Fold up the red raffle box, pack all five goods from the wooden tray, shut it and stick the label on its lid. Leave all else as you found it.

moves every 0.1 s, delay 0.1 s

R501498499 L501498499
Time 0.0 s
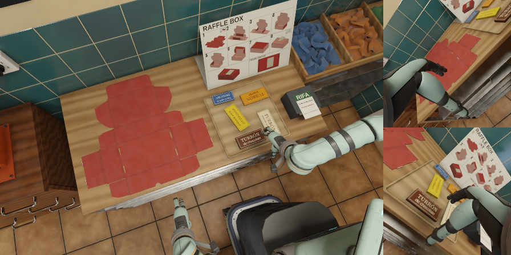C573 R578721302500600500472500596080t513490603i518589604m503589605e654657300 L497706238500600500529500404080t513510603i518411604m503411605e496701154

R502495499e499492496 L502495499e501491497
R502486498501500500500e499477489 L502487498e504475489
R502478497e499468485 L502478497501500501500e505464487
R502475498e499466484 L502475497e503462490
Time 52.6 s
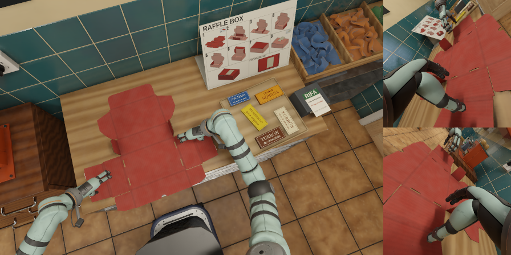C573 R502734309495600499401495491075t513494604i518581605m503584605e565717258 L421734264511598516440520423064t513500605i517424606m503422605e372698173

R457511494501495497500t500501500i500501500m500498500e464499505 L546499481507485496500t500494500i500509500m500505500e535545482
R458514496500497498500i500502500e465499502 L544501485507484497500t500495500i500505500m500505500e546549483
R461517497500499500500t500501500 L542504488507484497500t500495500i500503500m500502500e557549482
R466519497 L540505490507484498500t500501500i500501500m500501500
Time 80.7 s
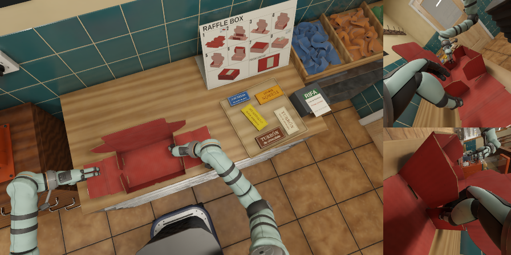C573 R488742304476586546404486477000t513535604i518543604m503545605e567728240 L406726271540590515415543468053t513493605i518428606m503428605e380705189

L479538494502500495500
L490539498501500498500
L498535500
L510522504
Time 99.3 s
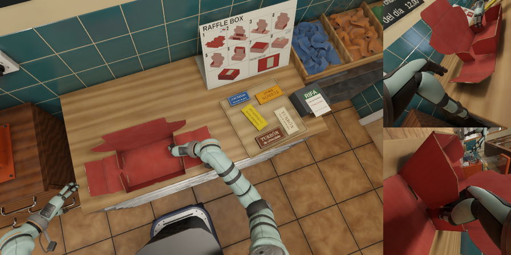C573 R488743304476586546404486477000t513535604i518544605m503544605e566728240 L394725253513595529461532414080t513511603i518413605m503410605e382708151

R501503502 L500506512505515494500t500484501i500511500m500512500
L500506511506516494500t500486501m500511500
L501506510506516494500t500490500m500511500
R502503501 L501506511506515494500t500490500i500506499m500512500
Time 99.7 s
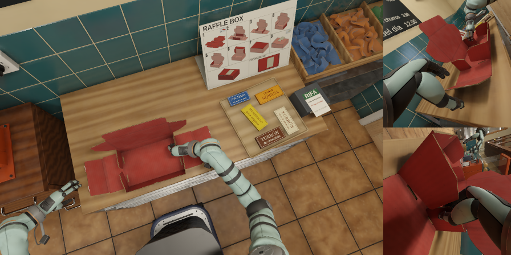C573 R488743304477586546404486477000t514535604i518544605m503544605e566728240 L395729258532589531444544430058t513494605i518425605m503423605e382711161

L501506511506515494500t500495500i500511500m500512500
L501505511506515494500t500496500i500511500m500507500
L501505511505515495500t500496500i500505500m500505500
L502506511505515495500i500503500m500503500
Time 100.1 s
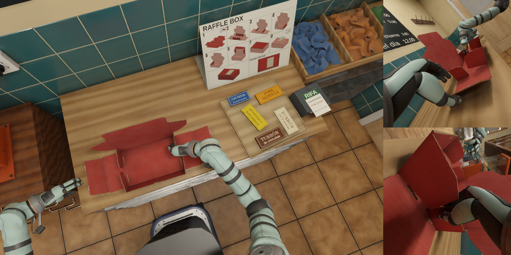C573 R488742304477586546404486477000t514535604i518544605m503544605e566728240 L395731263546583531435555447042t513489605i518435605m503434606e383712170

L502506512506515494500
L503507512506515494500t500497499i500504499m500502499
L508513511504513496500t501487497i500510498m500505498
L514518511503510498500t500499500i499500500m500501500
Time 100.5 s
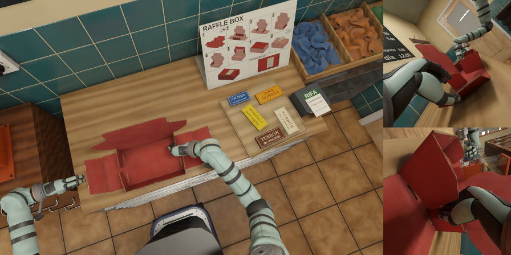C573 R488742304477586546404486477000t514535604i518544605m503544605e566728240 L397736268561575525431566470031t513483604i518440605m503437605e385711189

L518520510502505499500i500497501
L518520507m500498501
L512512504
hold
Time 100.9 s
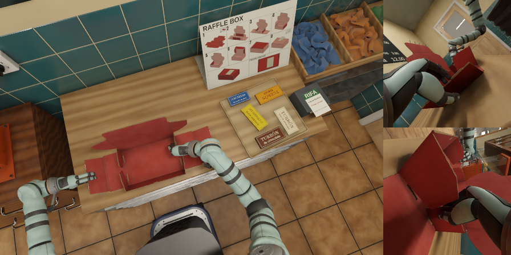C573 R488743304477586546404486477000t514535604i518544605m503544605e566728240 L403744271563574523431567475034t513483605i518437605m503437605e389712195

Lt500501500
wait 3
L501498499
L501497499
hold
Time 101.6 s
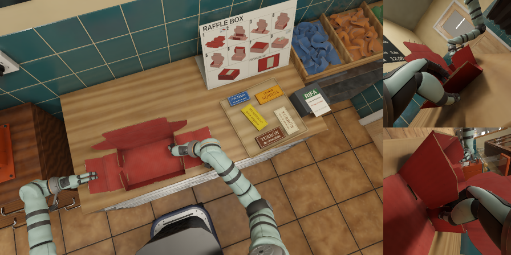C573 R488742304477586546404486477000t514535604i518544605m503544605e566728240 L404744272563574523430567474035t513484605i518437606m503437605e389713195

hold
hold
Lt500494500i500506500m500505500
hold
Li500506500m500505500
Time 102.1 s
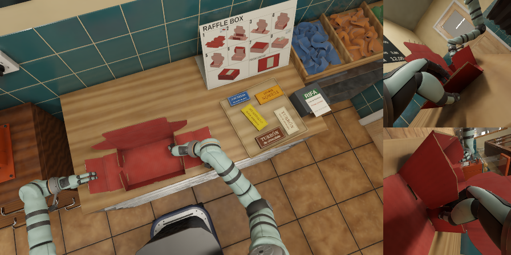C573 R488742304477586546404486477000t514535604i518544605m503544605e566728240 L404744272563574523430567474030t513482605i518439606m503439605e389713195

Lt500495500i500506500m500505500
Lt500495500i500506500m500505500
Li500506500m500505500
Lt500496500i500506500m500505500
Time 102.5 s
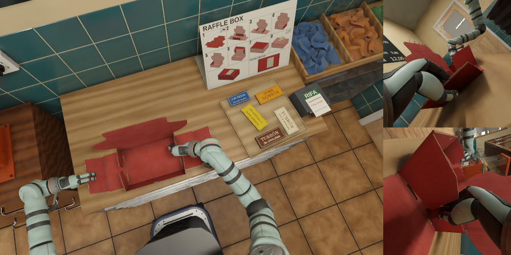C573 R488742304477586546404486477000t514535604i518544605m503544605e566728240 L404744272563574523430567474017t513476605i518447606m503445605e389713195

Lt500495500i500506500m500505500
Rt510532481m502480486 Lt500495500i500506500m500505500
Lt500495500i500507500m500505500
Lt500495500i500506500m500505500
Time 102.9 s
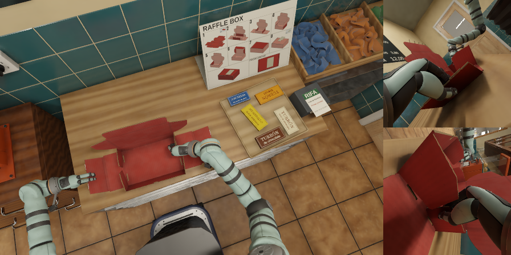C573 R488742304477586546404486477000t514535604i518544605m503544605e566728240 L404744272563574523430567474006t513471605i518453606m503451605e389713195

Lt500495500m500505500
Lt500498500m500501500
Lt501485494i499511496m500504498
Lt503472485i498518491m500507495
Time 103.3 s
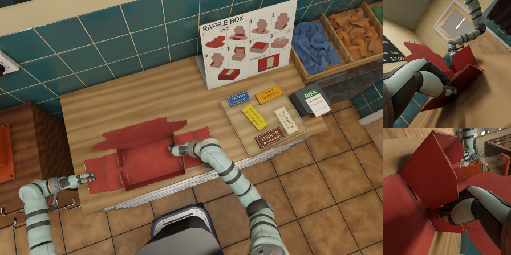C573 R488742304477586546404486477000t514535604i518544605m504544605e566728240 L404744272563574523430567474000t513469605i518457606m503455605e389713195

Lt505464478i497524486m501511493
L502496500499500501500m501510494
L503491500499500503500i497526485m500511494
L506484501498500507500
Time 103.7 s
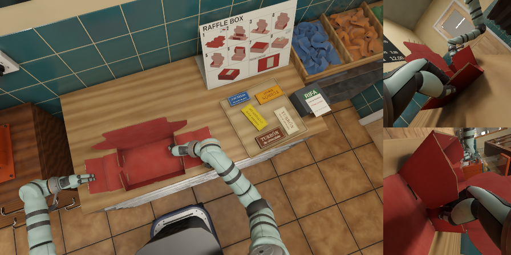C573 R488742304476586546404486477000t514535604i518544605m504544605e566728240 L404743272562575523430566474000t513467604i518458606m506456604e389713194

L511477503496500511500
L516474504495500514500
L519472506494500516500
L522473507494500516500
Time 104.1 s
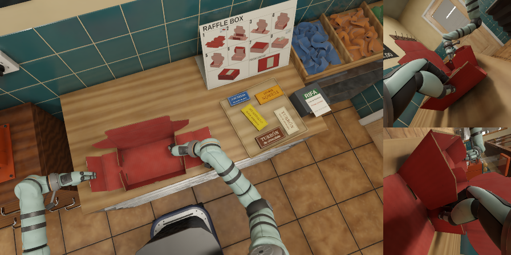C573 R488742304476586546404486477000t514535604i518544605m504543604e566728240 L410733273544588516417547469000t513466604i518458606m507456604e384709192

L525475508494500516500
L528478509494500516500
L529482509494501516500
L529486509494501516500t507466479m497512493
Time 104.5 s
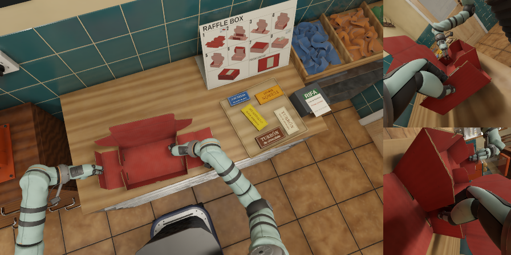C573 R488742304477586546404486477000t516534604i517544605m504541604e567727240 L418725276522597508409524466000t512467604i518458605m507456604e382704196

R502505501 L529489509494500514500
Rt504532481i499480489m501484488 L521492507496500510500
L510496503m500511494
R500503500500500500500
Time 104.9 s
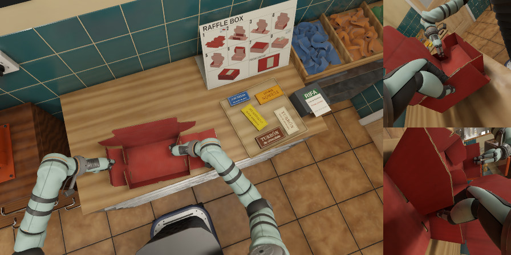C573 R488742304477586545404486477000t520535604i517544605m504539603e567727241 L427721279503600501406503465000t511466604i518458605m503456605e382696207

Rt502531482m501486489
L501499500500500500500t509466479i497524486m503509495
hold
Rt501531482
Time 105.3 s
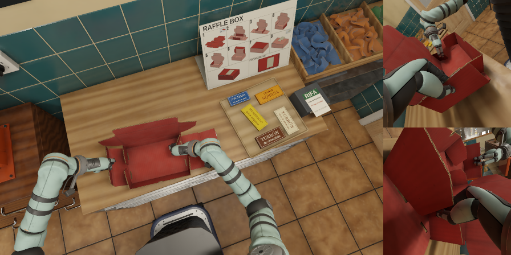C573 R488742304477586546404486477000t519535604i517544605m504539603e567727241 L427721279503600501406503465000t512466604i518458605m503456605e382696207

R501504500 L503500500t504481492i498513494m501505497
R501505500t500531482m501487490 L504503500t499500500i499500500m499501500
R501506500 L505504500t499501500i500499500m498499500
R501507500 L505504500t499500499i499498500m498498500
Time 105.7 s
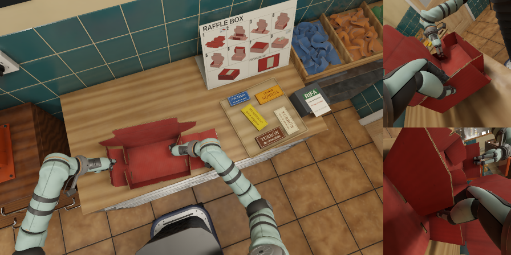C573 R488743304477586546404486477000t519535604i516544605m504539602e567728240 L428723279503600501406503465001t511471605i518459605m502456605e383697207

R502507500t499530482i500479488 L502502500t500498499i499497500m499497500e504506500
L500500500t501497498i499496500m499496500
L492496500501501497500t501503499i500488500m500492500
L478491501503503492500t502510499i500484500m501487500
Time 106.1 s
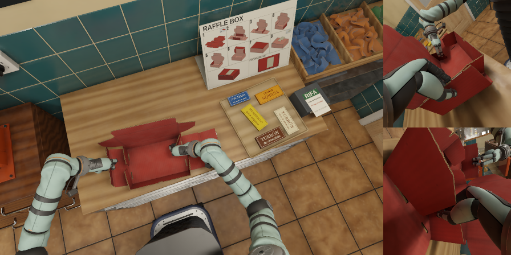C573 R488743304477586546404486477000t518536604i516545605m504540603e567728240 L428723279504600501406504466007t511473605i517455605m501453605e383698207

R500506501t498530482m501486490 L472490496504499490500t502518499i500481500m501483500
L475492488504491492500t502524498i500481500m501482500
L481494483503486494500t501519500i500481500m501481500
L483495482502485495500t500517500i500482500m501482500
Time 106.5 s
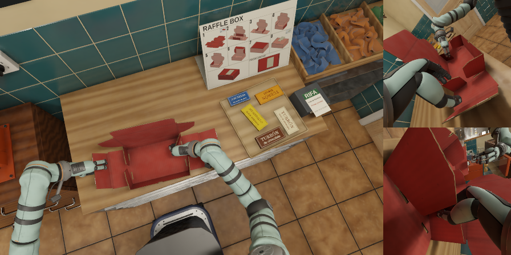C573 R488743304477586546404486477000t518536604i516545605m504540603e567728240 L417719276516598508410518459046t513493604i518434605m502434605e379699199

L483497483502485496500t499514500i500482499m501482500
Rt497530483m501487491 L483499484502484496500t499511499i500486499m501485500
L484501484502484496500
L484504485502484497500
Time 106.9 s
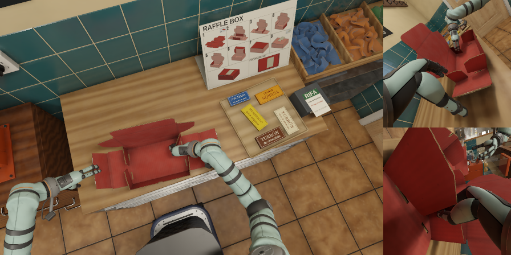C573 R488743304477586546404486477000t518536604i516545605m504540603e567728240 L409719268520597517426526438080t512510603i518411604m503411605e376702179

L483506487502484498500m500499500e504511469
Rt496530482 L483507488502484499500e506511471
L484508487501483499500e507509471
L484508488501483499500
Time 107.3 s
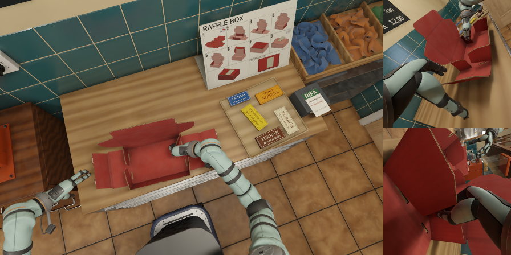C573 R488743304477586546404486477000t518535604i516545605m504540603e567728240 L401722263517596524443529424080t512511603i518411604m503410605e377706169

L488506491501488499500
L495502496501495500500
Rt495530482i499478487m501487492
hold
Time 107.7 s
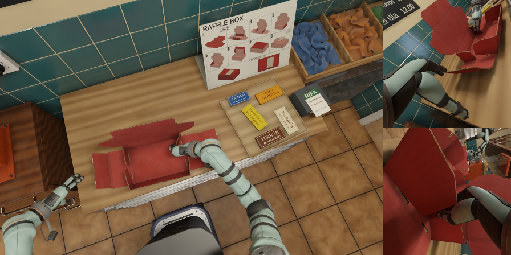C573 R488743304477586546404486477000t518535604i517545605m504540603e567728240 L397724260515595528455531417080t512511603i518411604m503410605e380708160

hold
L500499500
Rt494530482i498478488m501488492
hold
hold
hold
Rt493530482
hold
hold
hold
hold
Rt492530482i498477487
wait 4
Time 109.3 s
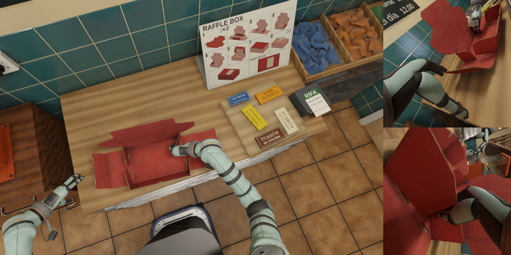C573 R488743304477586546404486477000t517535604i517545605m504540604e567728240 L397724260515595528454531417080t512511603i518411604m503410605e380708160

Rt491530482m501488493
hold
hold
hold
hold
hold
hold
hold
hold
Rt491531481m501489493
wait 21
Rt491531480i498476486m501490494
hold
hold
hold
hold
hold
hold
hold
hold
hold
hold
hold
hold
hold
hold
hold
hold
Rt491532480m501491495
hold
hold
Ri498477486
hold
hold
hold
hold
hold
hold
hold
hold
hold
L501502501
L500520500
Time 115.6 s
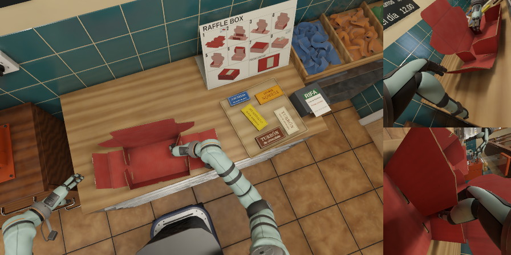C573 R488743304477586546404486478000t516536604i517546605m503540604e567728240 L397725260515595528454531417080t512511603i518411604m503410605e380708160

L499537500
L504540502501499499500
L512535503503499498500
L523519505e520518501
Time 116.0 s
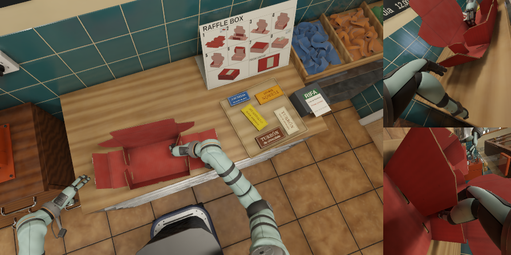C573 R488743304477586546404486478000t516536604i517546605m503540604e567728240 L399741261516594530456534417080t512511603i518411604m503410605e388717159

L531502508e514513506
L533490508500497501500e510509507
L532484506499495501500e509508505
L531482503499493500500
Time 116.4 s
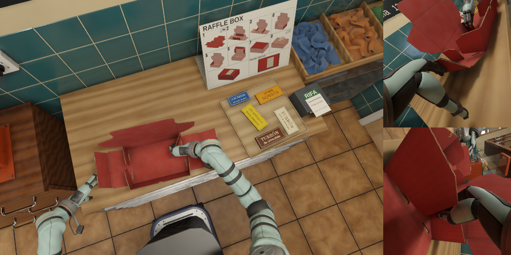C573 R488743304477586546404486478000t516536604i517546605m503541604e567728240 L411740263515594530458534416080t512511603i517411604m503410605e392721161

Ri498475486 L531482501499491500500
L532483499498490501500
L533484499498489501500i502499500
L535486499501488500500e535519509
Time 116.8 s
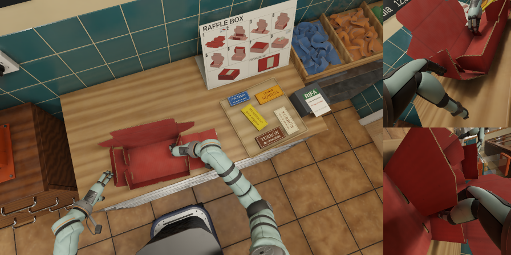C573 R488743304477586546404486478000t516536604i517546605m503541604e567728240 L426732263509595530473531409080t512511603i516411604m503410605e401727165

L535489499503487499500
L535493500505485499500i502500500
L534497503507484499500i502500500
L530502505510485500500e539509491
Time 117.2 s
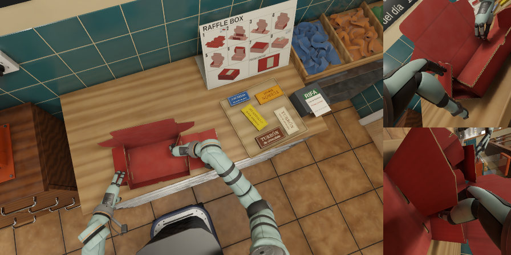C573 R488743304477586546404486478000t516536604i517546605m503541604e567728240 L440729263503593537492538408080t512511603i518411604m503410605e417734166

L525505506511488500500e520503489
L515504504507493500500e509501493
hold
Li499500500
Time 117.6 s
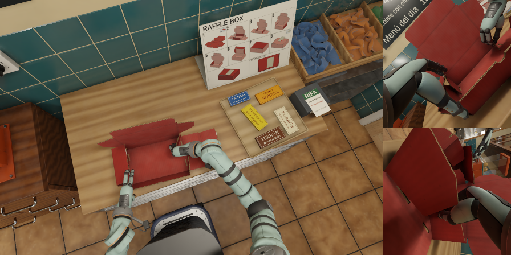C573 R488743304477586546404486477000t515536604i517546605m503541604e567728240 L448730265497587549506549413080t512511603i519410604m503410605e429736162

hold
L500500501
Lm501501500
L499500502
L499501502
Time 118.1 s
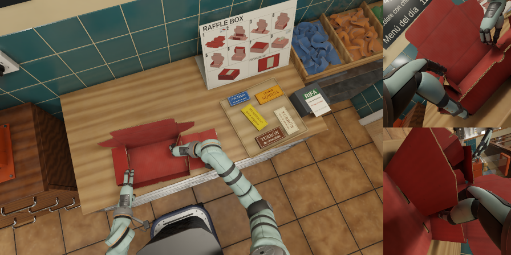C573 R488743304477586546404486477000t515536604i517546605m503541604e567728240 L448730265497587549506549413080t512511603i518410604m503410605e429736162

hold
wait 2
Lm501500501
hold
hold
